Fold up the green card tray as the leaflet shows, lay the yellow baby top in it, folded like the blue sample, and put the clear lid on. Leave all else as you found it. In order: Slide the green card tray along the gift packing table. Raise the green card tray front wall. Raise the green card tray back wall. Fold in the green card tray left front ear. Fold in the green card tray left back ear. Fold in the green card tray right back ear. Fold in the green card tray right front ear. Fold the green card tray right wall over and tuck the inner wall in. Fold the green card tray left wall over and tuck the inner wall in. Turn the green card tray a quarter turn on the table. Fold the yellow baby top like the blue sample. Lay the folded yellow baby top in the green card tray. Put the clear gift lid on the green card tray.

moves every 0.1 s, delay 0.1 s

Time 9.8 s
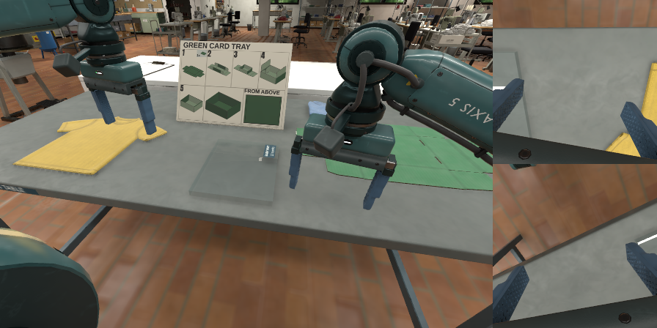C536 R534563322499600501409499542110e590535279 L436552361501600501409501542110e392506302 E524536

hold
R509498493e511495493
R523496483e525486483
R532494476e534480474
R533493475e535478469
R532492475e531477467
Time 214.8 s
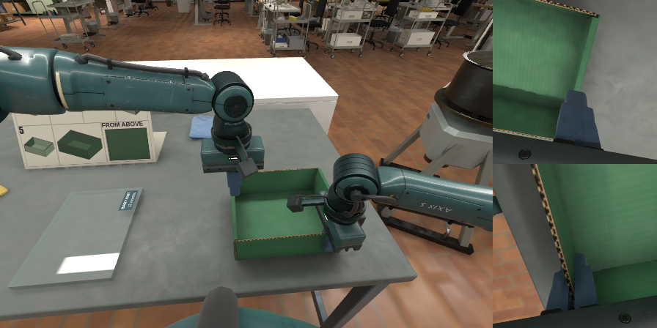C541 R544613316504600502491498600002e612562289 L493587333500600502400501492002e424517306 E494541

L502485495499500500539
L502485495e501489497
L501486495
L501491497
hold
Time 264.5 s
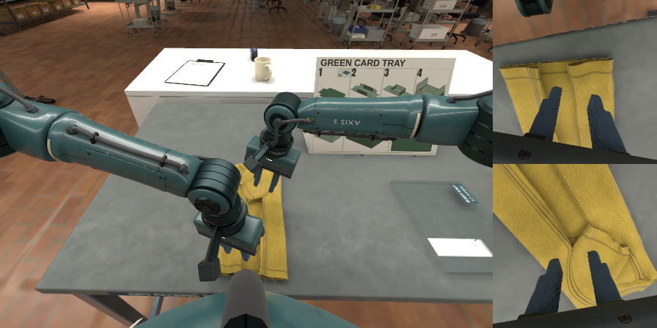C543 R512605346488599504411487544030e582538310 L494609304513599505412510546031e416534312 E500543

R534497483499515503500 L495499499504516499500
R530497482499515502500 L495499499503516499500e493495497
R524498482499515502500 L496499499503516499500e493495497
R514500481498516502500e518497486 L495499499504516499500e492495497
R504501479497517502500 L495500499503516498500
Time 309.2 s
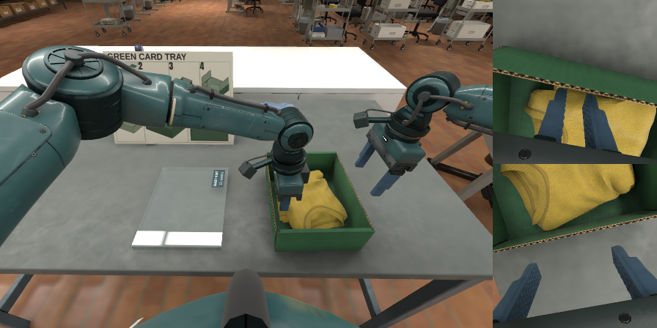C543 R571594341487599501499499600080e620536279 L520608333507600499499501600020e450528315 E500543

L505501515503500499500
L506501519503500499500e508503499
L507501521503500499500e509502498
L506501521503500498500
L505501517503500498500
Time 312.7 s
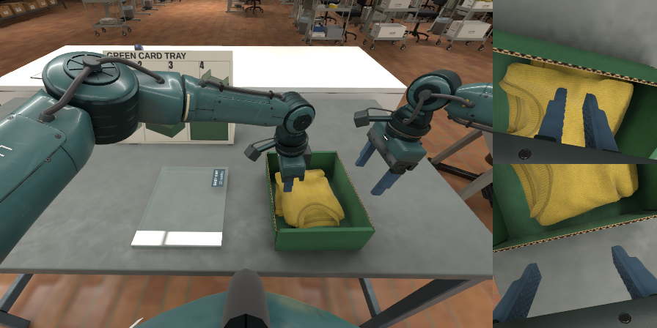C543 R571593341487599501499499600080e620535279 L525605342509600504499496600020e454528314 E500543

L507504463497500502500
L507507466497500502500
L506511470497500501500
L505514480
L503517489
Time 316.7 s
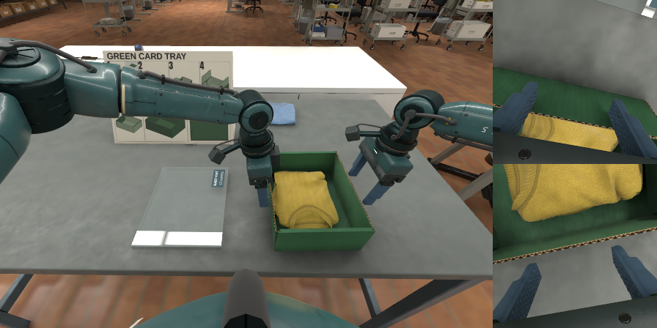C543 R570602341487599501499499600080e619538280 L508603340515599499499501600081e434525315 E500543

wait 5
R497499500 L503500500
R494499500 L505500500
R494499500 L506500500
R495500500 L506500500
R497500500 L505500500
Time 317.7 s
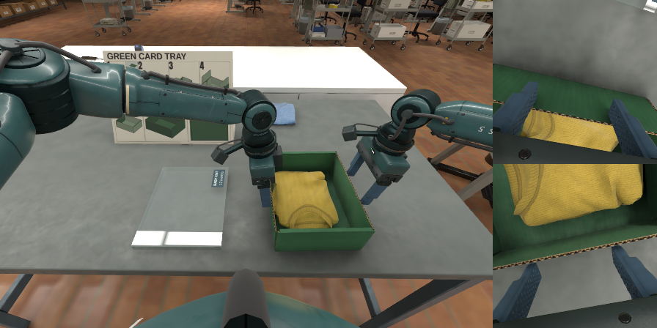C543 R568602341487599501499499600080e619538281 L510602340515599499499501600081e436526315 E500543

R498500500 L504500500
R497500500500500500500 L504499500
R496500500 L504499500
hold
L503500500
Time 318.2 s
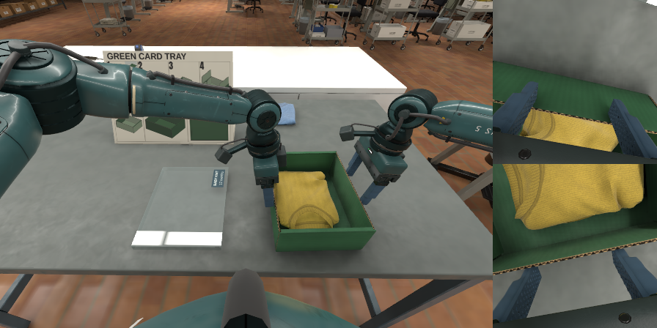C543 R567602341488599501499499600080e618538282 L511602340514599499499501600081e438526315 E500543

hold
hold
R499501500 L500500499
R501500500 L498499499
R503498500 L496497500e496495499
R505494500 L494494500
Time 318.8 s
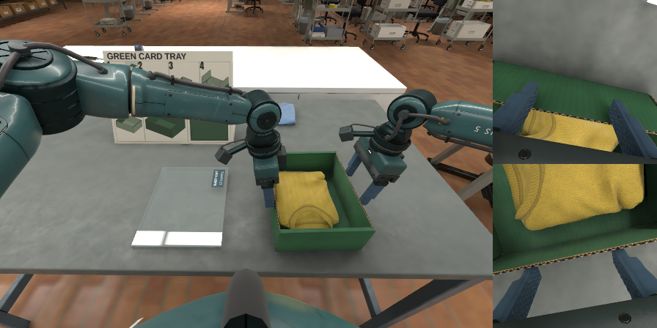C543 R567602341487599501499499600080e618538282 L511602340515599499499501600081e437526315 E500543

R503487500 L493488500
R500480500 L493482500
R497478500 L494481500
R495480500 L494483500
R496488500 L496490500
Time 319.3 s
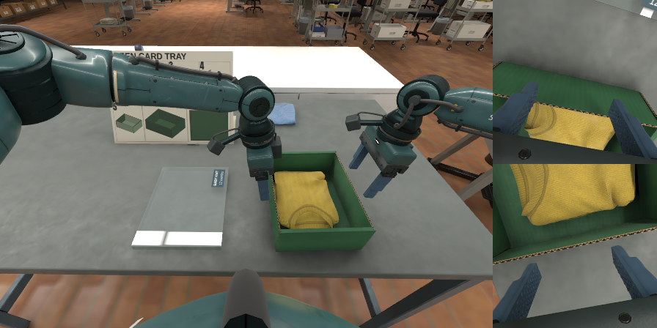C543 R567593341487599501499499600080e619535281 L508594340515599499499501600081e433521314 E500543

L499496501
R500500500
hold
R498500500 L498500500
R491499500 L490500499
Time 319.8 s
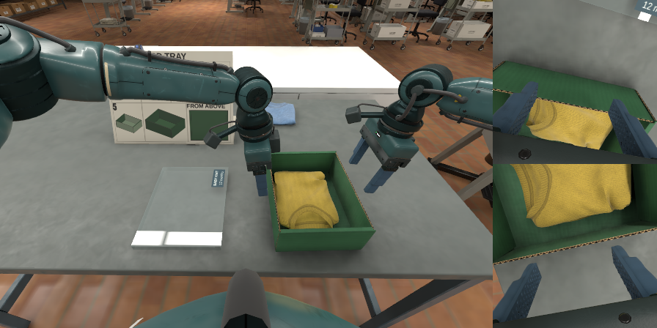C543 R566591341487599501499499600080e618534282 L507593340515599499499501600081e432520314 E500543

R481498500 L479500499e481495496
R468496499 L467500500e471494493
R460495499 L458500500e463496490
R457496499 L454499499e459498487
R457495499 L453498500e459499485
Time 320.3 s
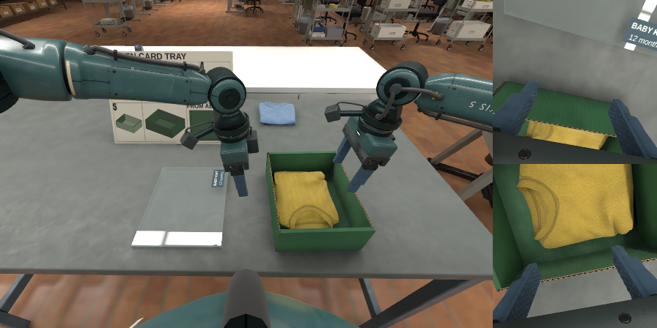C543 R552589341487599501499499600080e611533290 L491592340515599499499501600081e416518310 E500543

R458494499 L453499500e461500483
R459494500 L455499500500500500500e464501482
R466496500 L463499499e470501483
R476497500 L473499499e481500488
R488499500 L486500499
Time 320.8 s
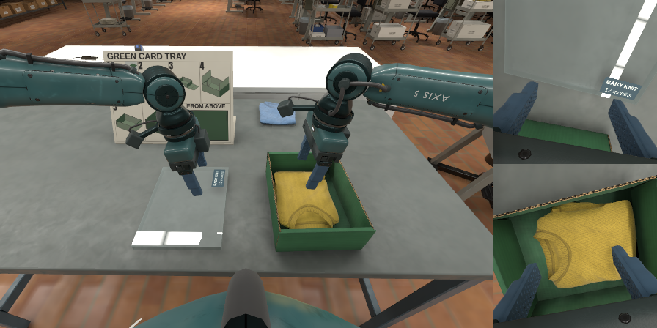C543 R533587341487599501499499600080e601532299 L470592340516599500499500600081e401519303 E500543

hold
hold
hold
hold
R491501501 L492501501
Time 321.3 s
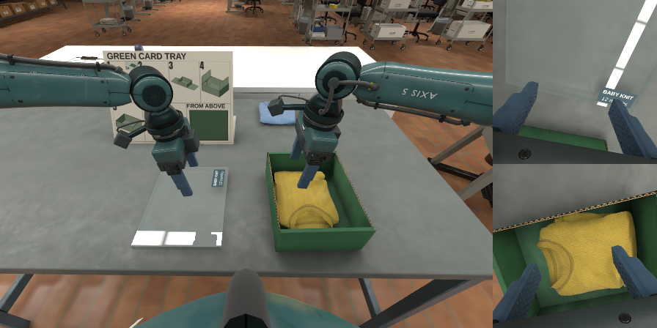C543 R529586341487599501499499600080e599531301 L466592340516599500499501600081e398519301 E500543

R481503501 L483503502
R469505501500501500500 L472506502500501500500
R461506500 L465507502
R459505499500501500500e467499516 L462508502500501500500
R459505498500501500500e467499514 L462509502
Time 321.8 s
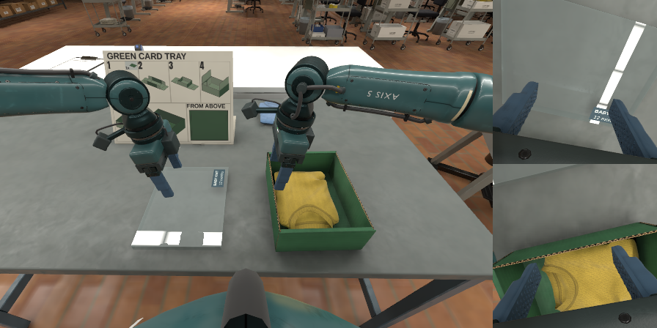C543 R515589342487599501500499600080e590532306 L454594341516599499500501600081e391521297 E500543

R460508500e467501512 L463510502500501500500
R463513501500501500500 L464511502
R469521501 L467513502
R476529500 L473517501500501501500e491507491
R484536500 L480524501e496506496
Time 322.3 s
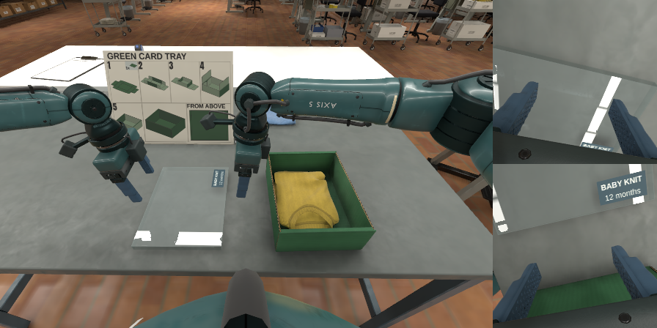C543 R495598342488599501502500600080e570536314 L433602342515599499501501600081e380527287 E500543

R490537500 L487529502500500500500
R495532500 L493527501
R498523500 L496520500
R500513500 L499511499
hold
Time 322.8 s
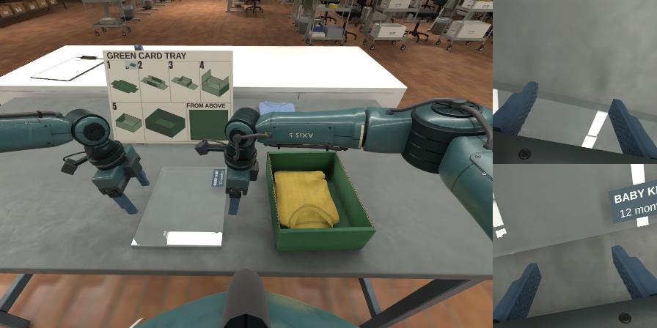C543 R492612342488599501502499600080e566543314 L429613342516599499502501600081e380530287 E500543

hold
hold
R498505501 L501504500
R496510501 L501509500
R495512500 L502511500500501500500
R495510500 L503509500
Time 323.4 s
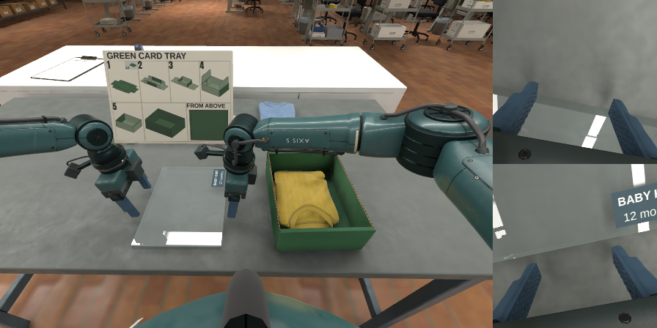C543 R490616342487599501502499600080e564546314 L430616342515599499502501600081e381532288 E500543

R496506499 L504505500
R496502500 L504501500
R496501500 L503500500
R497500500 L503500500
R497500500 L503500500
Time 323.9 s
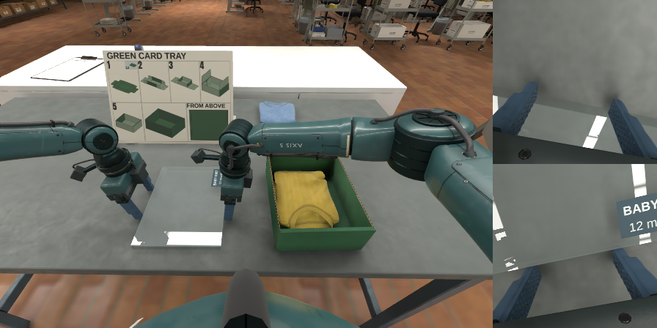C543 R489618342488599501502499600080e562547314 L431617342515599499502501600080e382533289 E500543

R496499500 L504500500500500500500
hold
L504499500
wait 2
R496497500 L504497500
R496495500 L504495500
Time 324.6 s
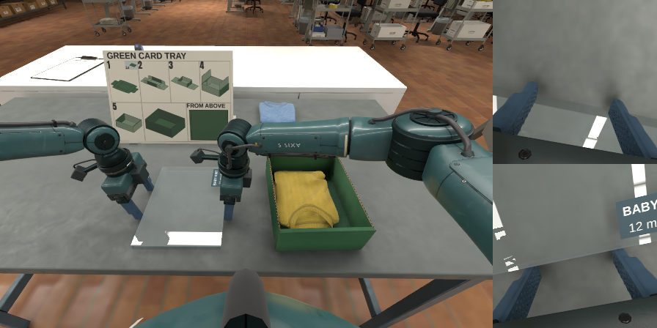C543 R488618342489599501502499600080e561547314 L431617342514599499502501600081e382532290 E500543

R496491500 L504491500
R496488500 L504488500
R496485500 L504485500
R496482499 L504482500e499492498
R500481500 L501481500e498489496
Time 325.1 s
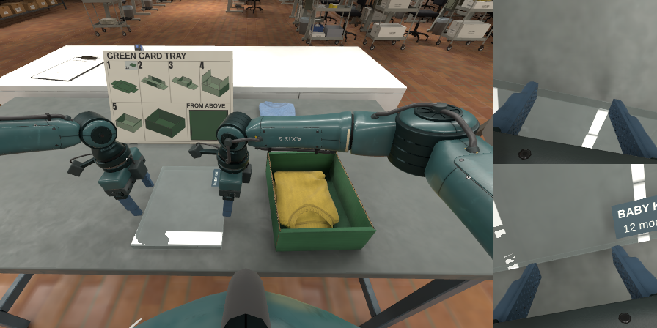C543 R488613342488599501502499600080e562544314 L432613342515599499502501600081e381531289 E500543

R501482500 L500483499
R501489500 L500490499
L500496500
hold
hold
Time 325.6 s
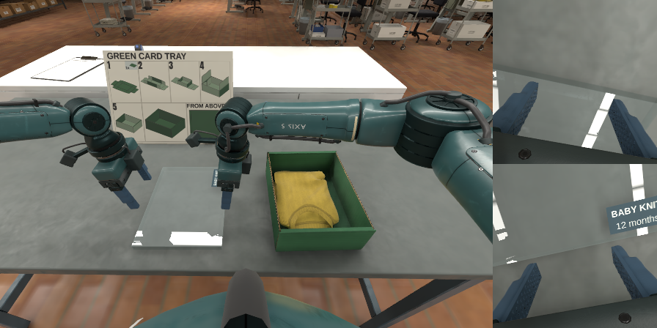C543 R488606342487599501502499600080e563541314 L432606342515599499502501600081e381528288 E500543

R502503500500500501500 L497504500500500499500
R505507500500500502500 L494508501500500498500
R507512500500500503500 L493513501500500497500
R506516500500501504500 L495517501500500496500
R504518499500500504500 L497519500500500496500
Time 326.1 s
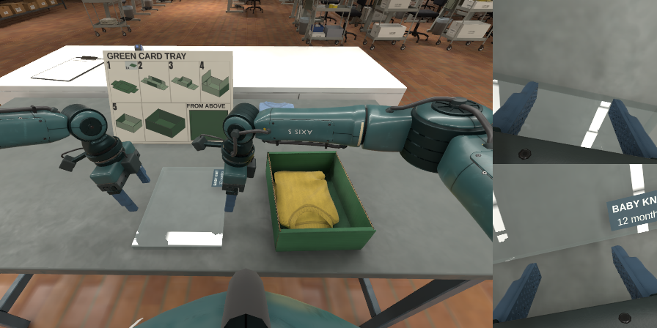C543 R490611342483599501502499600080e567544314 L430611343519598499502501600081e379531287 E500543

R501518499500500503500 L499519500500500497500
R499515500 L501515500
R497510501 L503510500
R496505500 L504505500
R495503500 L504502500
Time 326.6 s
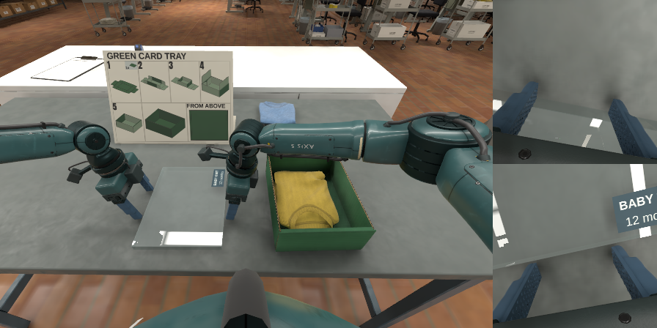C543 R489618342481598501502499600080e567548313 L431618343522598499502501600081e380534288 E500543

R495501500 L505501500
R495500500 L505500499
R494500500 L506500499
R492499500 L507500500
hold
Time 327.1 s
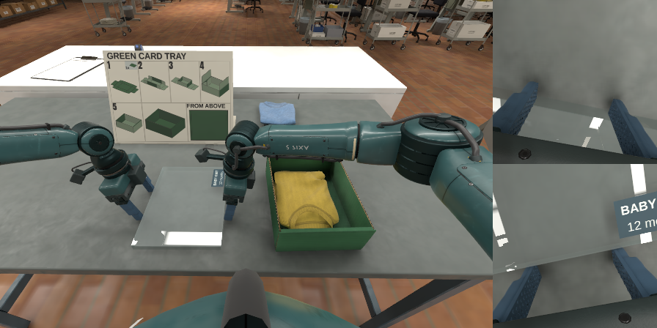C543 R489618343482598501502499600080e565548314 L431618342521598499502501600081e380534288 E500543

hold
hold
L508498499
R493497499 L507497499
R493496499 L507496500
R493494498 L507495500
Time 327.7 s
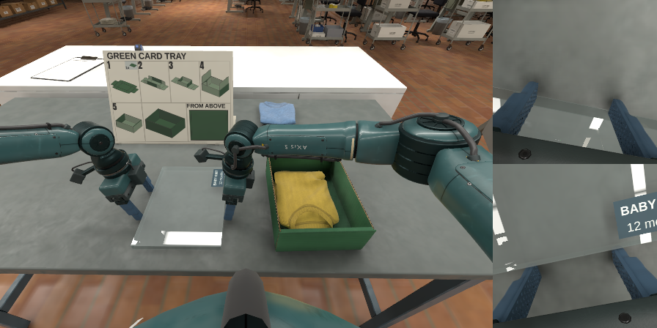C543 R488618343483599501502499600080e564548314 L431618342520598499502501600081e381534288 E500543

R493494498 L507494500
R494494499 L507495500
L507496500
L507498500
hold
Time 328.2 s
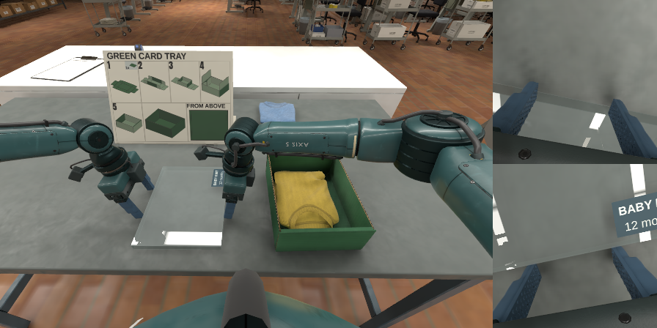C543 R489617343483598501502499600080e565547314 L431617342520598499502501600081e380534288 E500543

hold
R498497499500500503490 L502498501500500498490e501497501
R503496499500499503500 L498497501
R505493499501496502500 L495494500499496498500
R506491500502493501500 L495490500498492498500
R503488500503488501500 L497487501498487499500
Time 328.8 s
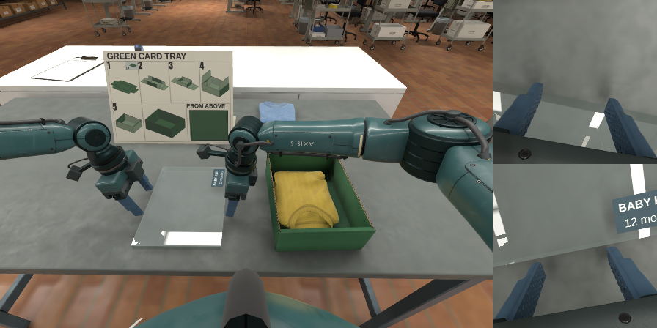C543 R490615342480598501500499600070e567547313 L430615343522598499500501600071e380533287 E500543

R501486501504484500500 L500486501497484500500
R498487501504482500500 L502488500496482500500
R496491500503481501500 L503491500496482499500
R496494499504481501500 L504494500496482499500
R496495499504482500500 L504496500496482500500e502495502
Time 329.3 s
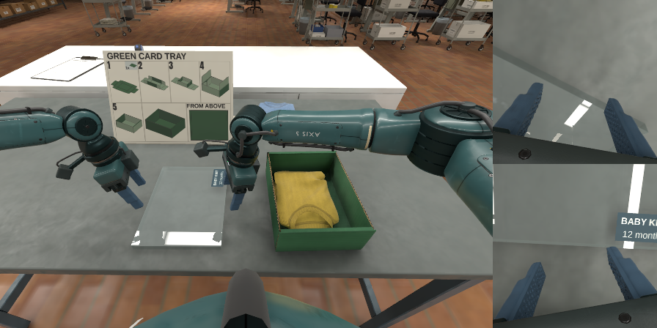C543 R489608343478598501468491594070e569544313 L431609343524597500468508594071e379530286 E500543

R496497500504483500500 L504497500496482500500e503494503
R496499501504482500500 L504499500496482499500
R495500500504482501500 L504500500496482499500
R495500500504482501500 L505500499495482499500
R495500500504482500500 L506500499495482500500
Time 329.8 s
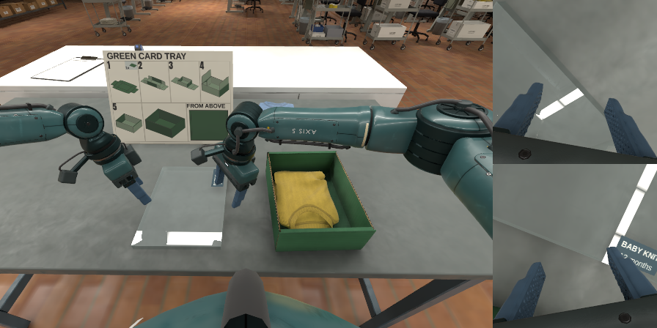C543 R487607343478597502441485579070e567544314 L433608343524597500441514579071e379529286 E500543

R494500500504482500500 L506501500496482500500
R493500500504482501500 L505501501496482499500
R494501500504483501500 L505501500496482499500e503496503
R494502500505482500500 L506502500496482500500
R494503500505482500500 L507502499496482500500
